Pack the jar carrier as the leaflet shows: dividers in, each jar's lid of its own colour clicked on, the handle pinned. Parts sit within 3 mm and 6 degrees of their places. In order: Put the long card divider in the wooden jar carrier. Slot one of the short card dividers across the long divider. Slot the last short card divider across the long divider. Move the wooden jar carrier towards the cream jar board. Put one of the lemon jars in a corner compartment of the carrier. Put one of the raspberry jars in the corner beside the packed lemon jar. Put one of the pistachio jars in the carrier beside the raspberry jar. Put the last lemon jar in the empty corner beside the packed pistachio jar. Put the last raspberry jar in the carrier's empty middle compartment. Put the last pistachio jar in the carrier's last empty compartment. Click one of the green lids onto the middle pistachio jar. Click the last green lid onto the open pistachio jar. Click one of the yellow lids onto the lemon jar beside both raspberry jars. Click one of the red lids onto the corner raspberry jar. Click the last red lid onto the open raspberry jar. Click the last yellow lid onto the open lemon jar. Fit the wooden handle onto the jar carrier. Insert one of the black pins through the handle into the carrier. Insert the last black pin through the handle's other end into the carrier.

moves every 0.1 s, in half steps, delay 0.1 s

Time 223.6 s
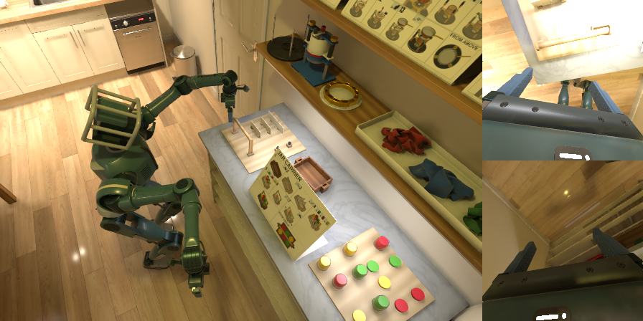C552 R462776330499600500496500600110e449738402 L491758533501600499503499400110e430735563

hold
R500496500 L500496500
R500488500e500488500 L500488500e500488500
R500476500e500474500 L500474500e500474500
R500462500e500462500 L500462500e500462500
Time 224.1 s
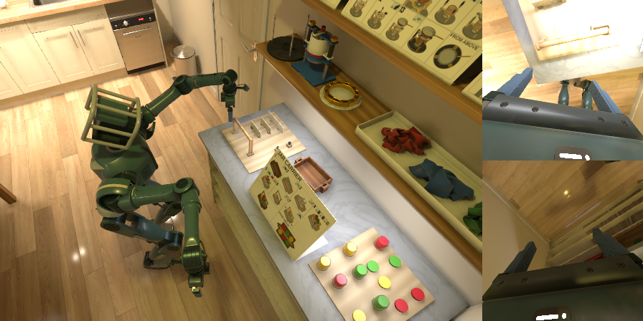C552 R463774330499600500496500600110e449737402 L491756533500600499503499400110e430734563

R500454500e500456500 L500454500e500456498
R500446500e499452498 L500448500e501452496
R500452500e498456500 L500452500e500456498
R500458500e500458500 L500458500e500458500
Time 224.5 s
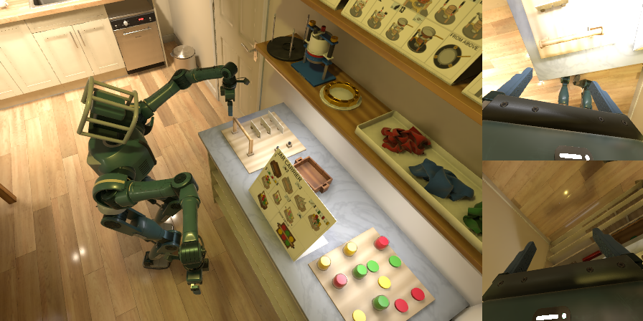C552 R462763330499600500497500600110e449726402 L491745533501600499503499400110e430723563

R500456500e500456500 L500456500e500456500
R500456500e500456500 L500456500e500456500
R500460500e500458500 L500460500e500458500
R500460500e500460500 L500460500e500460500
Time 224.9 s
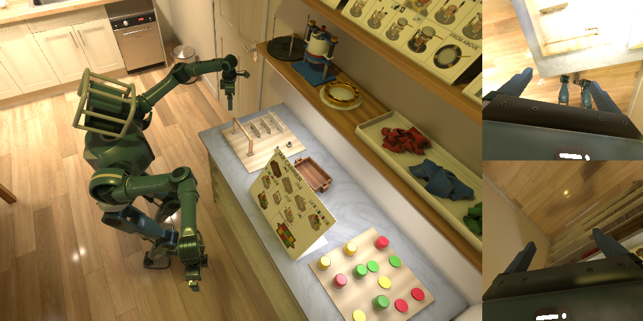C552 R462755330499600500496500600110e449719402 L491737534501600499503499400110e430716563

R500462500e500460500 L500462500e500462500
R500460500e500462500 L500460500e500462500
R500460500e500462500 L500462500e500460500
R500462500e500462500 L500462500e500460500
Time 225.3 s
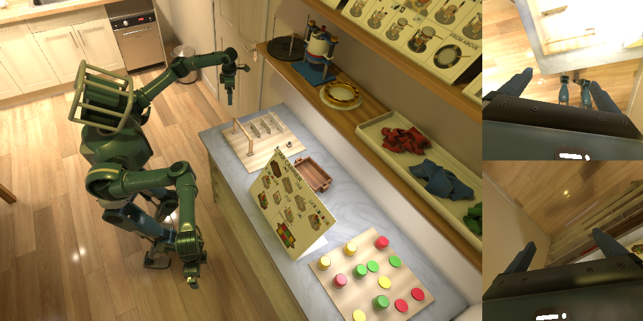C552 R462745330499600500496500600110e449708402 L491727534501600499503499400110e430706563

R500464500e500462500 L500464500e500462502
R500462500e500462500 L500462500e500462502
R500460500e500460500 L500460500e500460500
R500462500e500460500 L500462500e500462502
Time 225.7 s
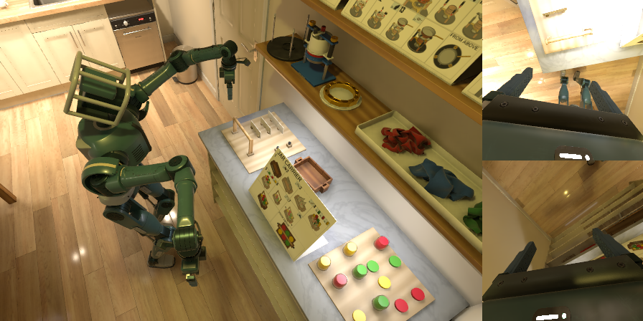C552 R462737330499600500496500600110e449700402 L491719533501600499503499400110e430697563

R500472500e501466502 L500472500e499466506
R500486500e501480502 L500486500e499480506
hold
hold
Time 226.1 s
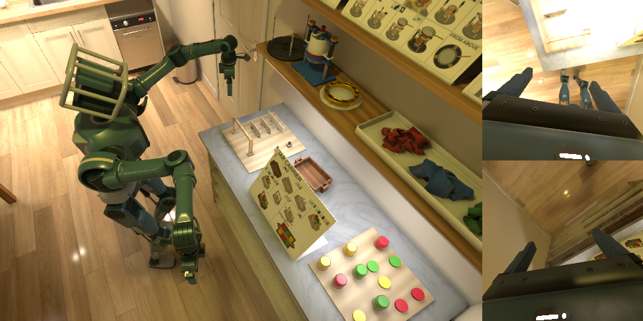C552 R462733330499600500496500600110e449696402 L491716533501600499503499400110e430693564

hold
hold
R498500501500500500460
R488504506500498500460e497490512
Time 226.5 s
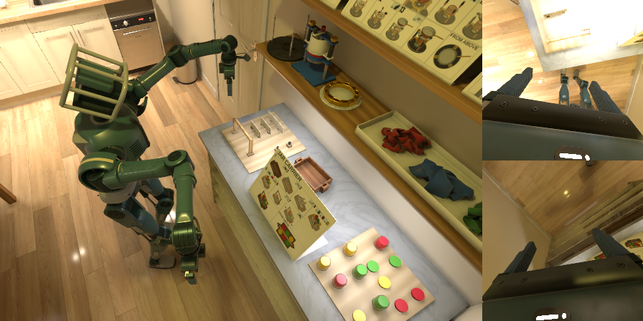C552 R462733330499600500496500600106e449696402 L491715533501600499503499400110e430693563

R472508514500498500460e495480523
R449514527500496500460e495484538
R427520538500494500460e497494549
R414524544500492500460
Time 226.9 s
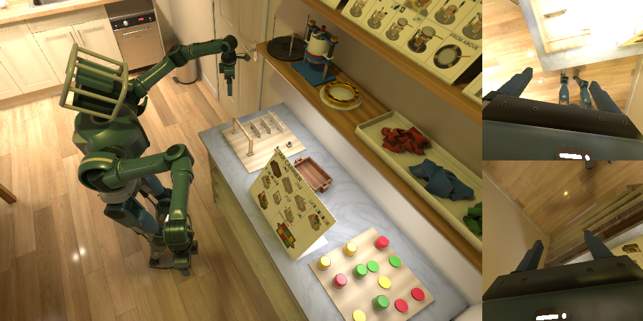C552 R452736335499600500493500600071e448693409 L491715533501600499503499400110e430693563

R407524546500492500460
R409526547500492502500
R409528547500492502500
R413528545501492502500
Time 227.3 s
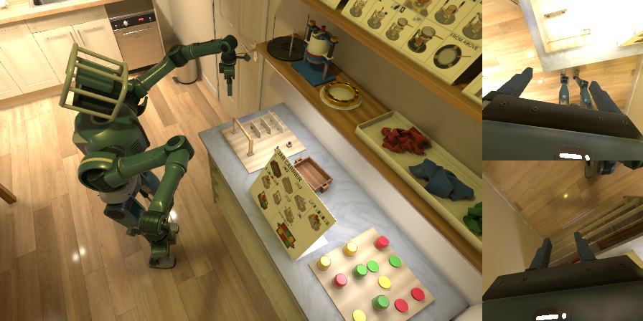C552 R436741344500600499488501599040e447693417 L491715533501600499503499400110e430693563

R419528541502492500500e501510523
R437522531500494500500
R461514520500496502500
R483506510
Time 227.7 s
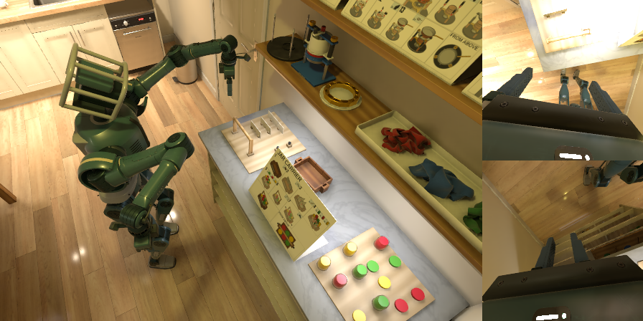C552 R420747352500600499483501599031e447695422 L491715533501600499503499400110e430693563

hold
R500500500
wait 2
B500499503
B501497509
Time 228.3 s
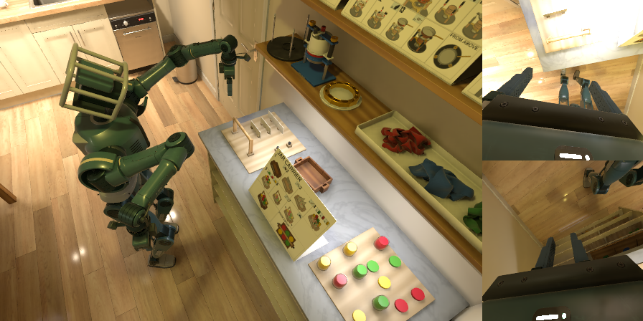C552 R419747352499600499483500599031e447695423 L491715533501600499503499400110e429693563

B502495516
B502493523
B503491530
B504488536
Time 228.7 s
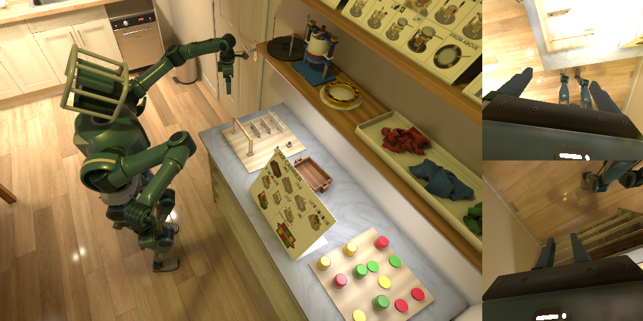C552 R426747353499600499478500598031e450695425 L488715538501600499508499400110e424693565

B505486542
B505485548
B506484553
B506482559
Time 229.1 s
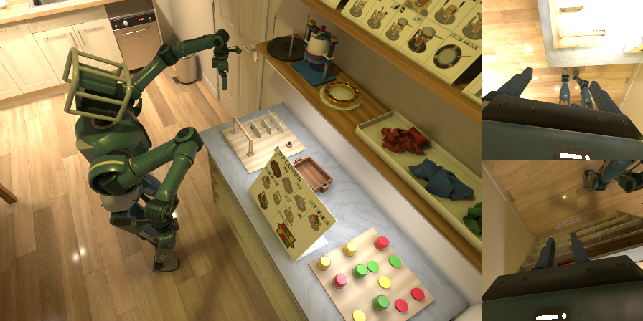C552 R442747357499600499466500594031e457695432 L480715548501600499521499402110e412693567

B507480564
B508479568
B509478572
R500500500 B509477576
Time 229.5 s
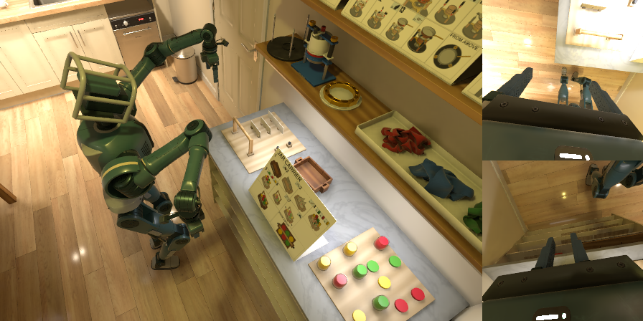C552 R464747366499600499448500586031e465695443 L465715561501600499539499408110e394693566

B509475579
B509474582
B510474583
B510474586
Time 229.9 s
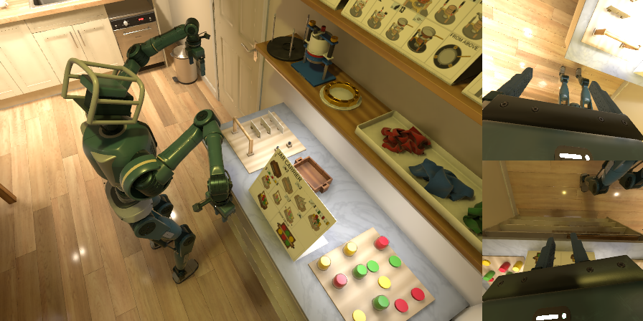C552 R489747383499600499430500571031e472695458 L444715572501600499560499420110e374693561

B510474586
B511473588
B511473587
B510473588
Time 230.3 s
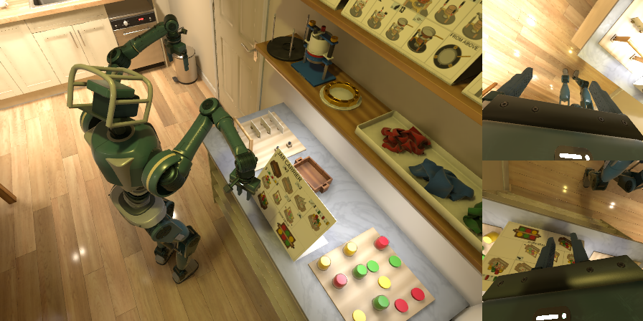C552 R510747407500600499414500551031e475695476 L418715579502600500578498437110e354693550

B510474586
B510474584
B510474582
B509475580
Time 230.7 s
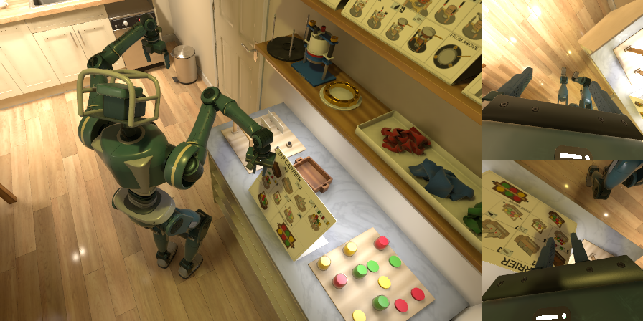C552 R525747436500600499404500528031e473695493 L393715579502600500591498459110e337693535

B509477576
B508478573
B508479569
B507479565
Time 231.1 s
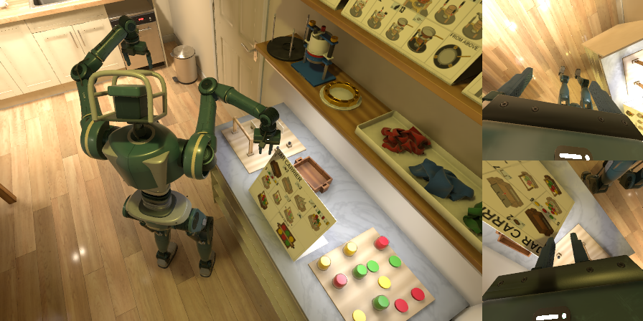C552 R531747463500600499400500506031e468695508 L371715574502600500598498480110e326693519

B507481559
B506483554
B506485549
B504487543
